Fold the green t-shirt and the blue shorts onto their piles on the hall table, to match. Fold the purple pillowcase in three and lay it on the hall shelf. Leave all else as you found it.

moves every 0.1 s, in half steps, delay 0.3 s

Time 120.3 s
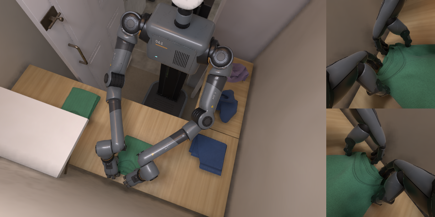C570 R455768257506599515504515401062t517509623i527587625m506587624r484585621e453712363 L480768246505599514584488553062t517492623i527414624m506412624r484416621e564703310

R500510503503500500500t500507499m500493500r501492500 L503510503t501490498i499509499m500509500r501509500
R500508503t500498500i500499500m500497500r500496500 L503510503t500499500m500507500r501510500
R500508503501500499500t499490502i500503501m500500501 L503508503501500499500t500502501i500502500m500505500r501508500
R498508504504500499500t499486502i501506501m500501501r500501500 L503508503504500499500t499505501i500499500m500502500r500503500
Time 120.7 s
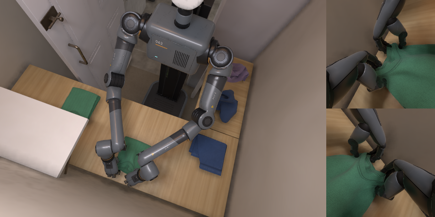C570 R455769258506598517504516401027t518531621i526572624m506578624r485579621e453712363 L481768246506599516584486553028t518469621i526428624m506421624r485421621e564703309

R500508506t499490502i500502501m500498501r500499500 L501508501t499508502i500497501m500501501r500499500
L501508501t499510502i500495501m500500501r500496500
R501510504501500499500t500502500i500498500r500496500 L503508503501500499500t500505501i500499501m500501500r500499500
R501512504504500499500t500504500r501494500 L503510503504500499500t500498500r500504500
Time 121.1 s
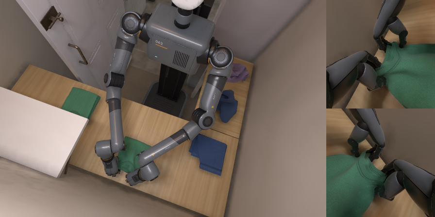C570 R455768259507598519504518402033t517525623i526572624m506575624r485575621e453712362 L481768247507598518584485552023t518469622i525432623m506427624r485431621e564703309

R501512504504500499500t501513498i499493499m500497499 L503510503504500499500t501492499i500503500
R501510504504500499500t502520495i499489498m500494498r500496499 L503510503504500499500t501487498i500505499m500502500
R501510504504500499500t502522494i499488497m500493498r500497499 Lt501491498m500503500r500502500
R501508501504500499500t501516495i499490498m500493499r500496500 L503510503503500497500t500493498i500504499m500503500r500502500
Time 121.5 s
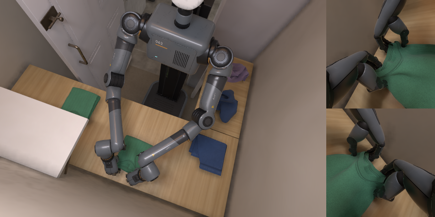C570 R456768259508598520505520402034t517522623i526572624m506573625r485571621e453712362 L482768248507598520584483552031t517476623i526429625m506428624r485430621e564702309

R501506501504500499500m500494499r500496500 L503508503504500499500i500503500m500503500r500502500
R501506501504500499500t501509497i499492498m500495499r500496500 L503508503504500499500r500502500
Rt501511496i499491497m500495499r500497500 L503508503504500499500t500498500i500502500m500502500r500502500
R500508503503500500500m500495499r500497500 L503508503504500499500t500498500i500502499m500502500r500502500
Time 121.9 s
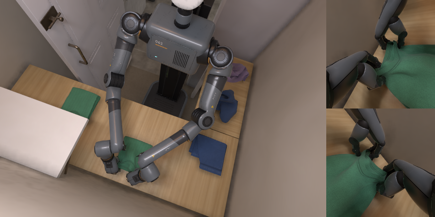C570 R456769260509597523505523403009t518539620i525563623m506566623r486566621e453711362 L482768248508597522584481552016t518465621i525434624m506430624r486434621e564702309

R498508504504500499500t501512496i499490497m500495499 L503508503t500497500i500503499m500502500r500502500
R498508504504500499500m500495499r500498500 L503508503503500497500m500502500
R498508504504500499500t501513496m500495499r500498500 L503508503504500499500r500501500
Rt501513495i499489497m500494498 Lt500497500i500502500m500502500r500501500
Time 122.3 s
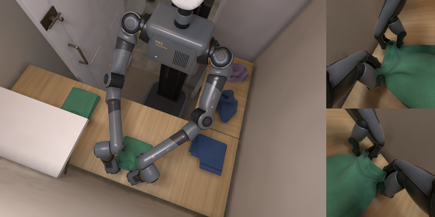C570 R456768261509596526505525403007t518539620i525562623m506564623r486562621e453710361 L483768249509596525583479551013t517463621i525436624m506432624r486436621e563701309

Rr500498500 Lt500497499i500503500r500501500
R500508500t501514495i499488497m500493498 Lm500503500r500502500
Lt500497499
Ri499488496r500498500 Li500503499m500503499
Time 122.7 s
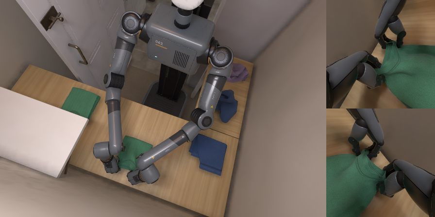C570 R456768262510595528505528404007t518540621i525562624m506563624r486559621e453710360 L483768250509596527583477551010t517462622i525437624m506434624r486438621e562701309

Rt502516494i499487496m500493498 Lt500496499r500501500
hold
Li500503500
Rt501517493m500492497r500498500 Lt501496499
Ri499487495 Lt501495498i500504499m500503499
R500504503499500501500 L500502503t501494498i500505498r500501500
R501496507496502501500 L503496506497500500500t501493498e521498494
R504486510496502501500 L505486511496500501500m500503499
R505478511494502503500 L505478517494502503500t501492498i500505499
R505472514493504504500 L507470519491502503500t501492497m500503499
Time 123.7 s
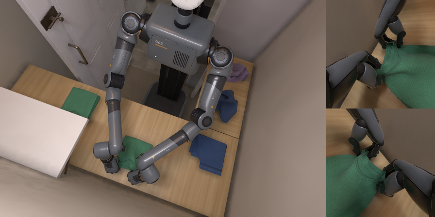C570 R456768262510596528505527404006t518539622i525561624m506562625r487556621e453710361 L483768250510596527583477550007t518461621i525439624m506436624r486440621e563701309

R505468517491504503500 L508468520491502503500t501490496i499507498m500504499
R505464517491504503500 L508468523493502504500t501487495i499509497m500505499r500501500
R504464516493504504500 L508466523491502505500t502486494i499510496m500505498
R505470514493504504500 L508470520491502503500t502485494i499511496m500506498
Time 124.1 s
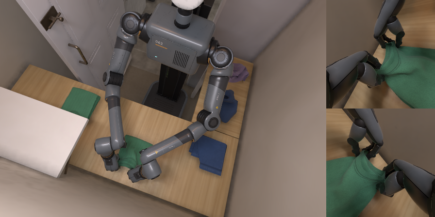C570 R457762264508597523502523403006t518539622i525561624m506562625r487556621e450714366 L484761253508597522584481551005t518460621i525439624m506437624r486441621e572702308

R505476511494502503500 L507478516494502503500
R503486509496502501500 L504486510496502501500
R501494504497502503500 L503494506r500501500
R500500503 L501500504i499512496
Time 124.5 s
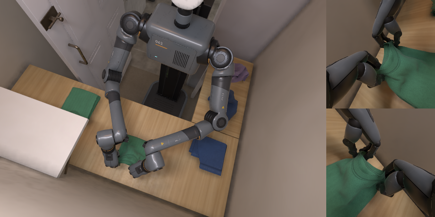C570 R458753267506599516498516401006t517539622i525561624m506562625r487556621e448717372 L486752257506599515585487551004t517459621i525439624m506438624r486442621e581703308

R501504501500500500500
R500508500 Lt502485493
hold
hold
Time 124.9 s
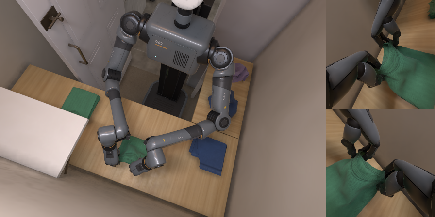C570 R458749268505599513497514401006t517539622i525561624m506562625r487556621e447718373 L486749259505599513586489551003t518459621i525439624m506438624r486442621e584703308

Lt502485494
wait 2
R504496510 L504496510499502501500m500506498
R508482523496502501500 L508484520496502501500t502484493
R512468539493504501500 L515468536493502501500
R515454551491506503500e485516536 L517454550491502503500
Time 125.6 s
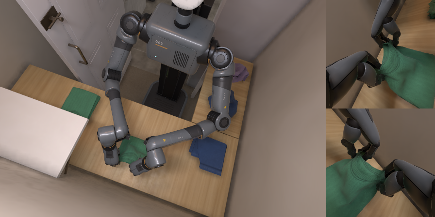C570 R459749269505599514497514401006t517539622i525561624m506562625r487556621e447718373 L486749259505599513586489550003t518458621i525439624m506438624r487443621e584703308

R518444557491506505500 L518448557490504504500
R522442556491506505500 L518444560490504504500
R522448553490506504500 L520448556490502504500
R520456550491504503500 L516454549491502503500
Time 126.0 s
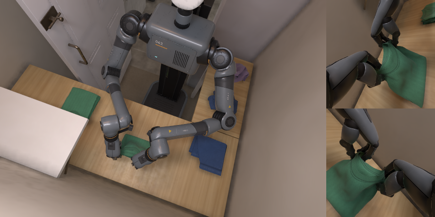C570 R461739277504600508493508401006t517539622i525561624m506562625r487556621e445721379 L489739268503600507587494549003t518458621i525439624m506438624r487443621e591703309

R516462546491500503500 L513458543491502503500
R512466541490500504500 L514464539491502503500
R510468540491500505500 L515468536491500503500
R510468537493500504500 L513470534490500504500e521490502
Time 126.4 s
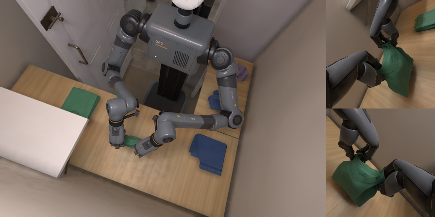C570 R466726289501600499490499401006t517539621i525561624m506562625r487556621e444724386 L493726279500600498588501548003t518458621i525439624m506438624r487443621e599703311

R512472533491500503500 L510472531490500504500
R510478529491500503500 L510476529491500503500
R506486521494500503500 L509484521
R504494513496500501500 L505494514497500500500
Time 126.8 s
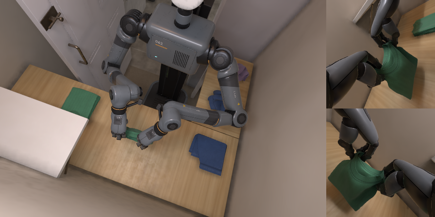C570 R469716298498600491490490401006t517539621i525561624m506562625r487556621e443726392 L496716287496599490588508548003t518458621i525439624m506438624r487443621e605701312

L503502506
R501508501
R500508500
hold
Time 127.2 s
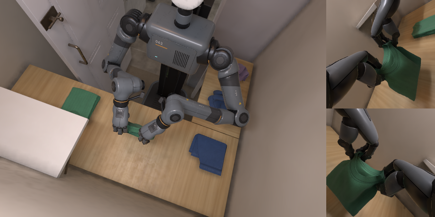C570 R470713301496599487490487401006t517540621i525561624m506562625r487556621e443726393 L498712291496599486587510547003t518458621i525439624m506438624r487443621e606700312

hold
hold
hold
hold
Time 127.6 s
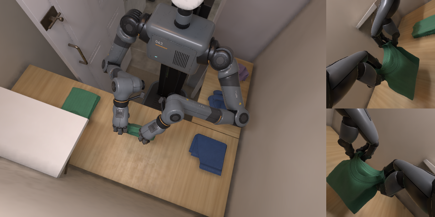C570 R470713301496599487490487401006t517540621i525561624m506562625r487556621e443726393 L498712291496599487587510547003t518458621i525439624m506438624r487443621e606700312

hold
hold
hold
hold
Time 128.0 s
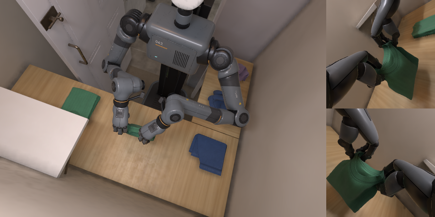C570 R470713301496599487490487401006t517540621i525561624m506562625r487556621e443726393 L498712291496599487587510547003t518458621i525439624m506438624r487443621e606700312

hold
hold
hold
hold
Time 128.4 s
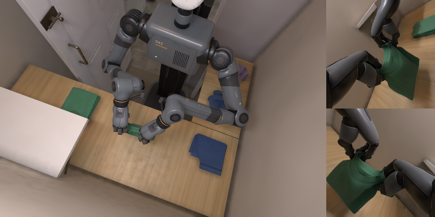C570 R470713301496599487490487401006t517540621i525561624m506562625r487556621e443726393 L498712291496599487587510547003t518458621i525439624m506438624r487443621e606700312

hold
hold
hold
hold
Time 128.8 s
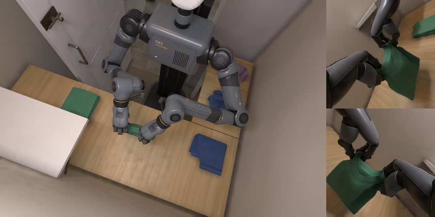C570 R470713301497599487490487401006t517540621i525561624m506562625r487556621e443726393 L498712291496599487587510547003t518458621i525439624m506438624r487443621e606700312

hold
hold
hold
hold
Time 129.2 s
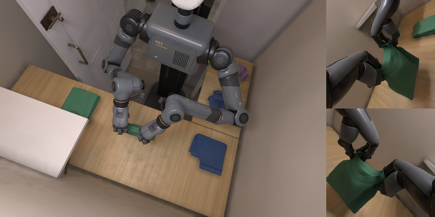C570 R470713301497599487490487401006t517540621i525561624m506562625r487556621e443726393 L498712291496599487587510547003t518458621i525439624m506438624r487443621e606700312

hold
hold
hold
hold
hold
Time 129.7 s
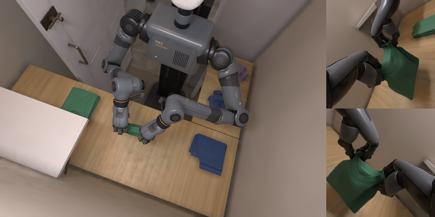C570 R470713301496599487490487401006t517540621i525561624m506562625r487556621e443726393 L498712291496599487587510547003t518458621i525439624m506438624r487443621e606700312

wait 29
B500500499
B500500493
B500500480
R499508501 L499508501 B500500465
B500500452
R494508503 L494506503 B500500442
B500500434
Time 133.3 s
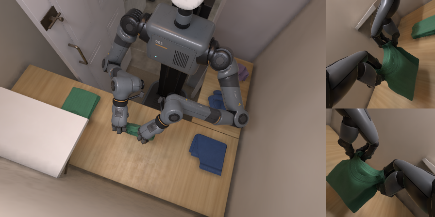C570 R468713302496599487488487402006t517540621i525561624m506562625r487556621e443726395 L495712292495599487589510545003t518458621i525439624m506438624r487443621e604700310

B500500430
R500506503 L501508501499502501500 B500500427
B500500427
L501508501500500500500 B500500430
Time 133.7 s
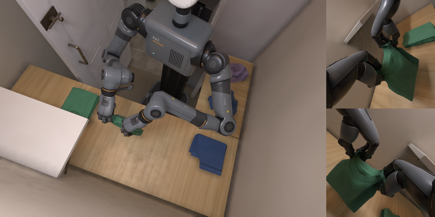C570 R449713316494599488471487405006t516540621i525561624m506562625r487556621e441726412 L475712301493599488595510530003t518458621i525439624m506438624r487443621e585700300

B500500436
B500500445
R501508499 B500500456
R503508497 B500500469
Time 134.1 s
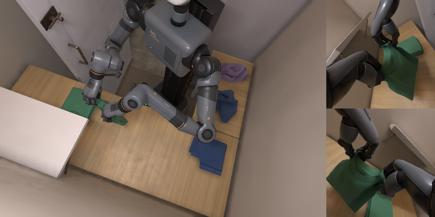C570 R431713337492599490451487414006t515540621i525561624m506562625r487556621e444726433 L452712317490599489599511507003t518458621i525439624m506438624r487443621e560700292

L503506497 B500500482
hold
R503506497 L503508497
hold
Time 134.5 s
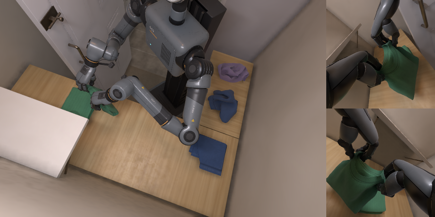C570 R421713353490599491439487422005t515540621i525561624m506562625r487556621e448727446 L440712330489599491599510493003t518458621i525439624m506438624r487443621e543700290

R500508500
hold
L500508500
hold
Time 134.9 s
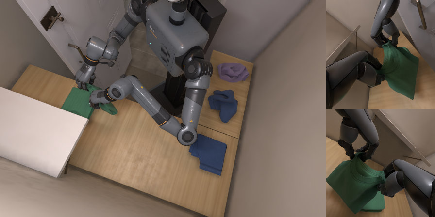C570 R421713354490599491439487422005t515540621i525561624m506562625r487556621e448726446 L439712331489599491599510492003t518458621i525439624m506438624r487443621e542700290

hold
R500502500 L500502500
hold
hold
hold
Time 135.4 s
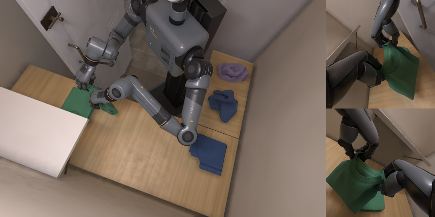C570 R421713354490599491439487422005t515540621i525561624m506562625r487556621e448726446 L439712331489599491599510492003t518458621i525439624m506438624r487443621e542700290

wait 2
R496508501 L497508503
R489510502503498500500 L491510505503498500500
R477512505506496500500 L483512511506494500500
R467512506506494500500 L477512516506492500500
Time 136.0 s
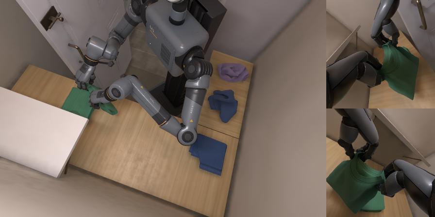C570 R421712354490599491439487422005t515540621i525561624m506562625r487556621e448726446 L439712331489599491599510492003t518458621i525439624m506438624r487443621e542700290

R460512507506492500500 L471512519507490502500
R453514509507490502500 L465512522508490500500
R449516510510488502500 L460514527510488502500
R445516508511488503500 L455514528511486503500
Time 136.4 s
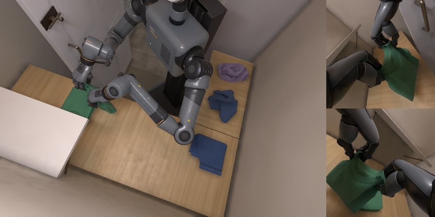C570 R416713355490599495442490419005t515540621i525561624m506562625r487556621e445724447 L435712333489599494599511498003t518458621i525439624m506438624r487443621e536702292

R439514508511488503500 L454518530511486503500
R439514508510488502500 L455518528511486503500
R440514507510488502500 L455518528511486503500
R442514508511488503500 L457516527510488505500
